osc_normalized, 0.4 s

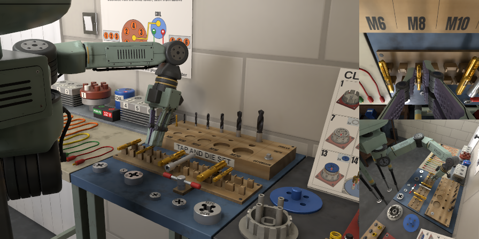R 678 139 51, -36 0 -93, 0 -100 0, 12. Base. Camera -40 -521 416, 75 59 -30, 62 -78 1

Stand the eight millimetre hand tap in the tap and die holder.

[0.000, 0.000, -0.045, 0.000, 0.000, 0.000, 0.80, 0.000, 0.000, 0.000]
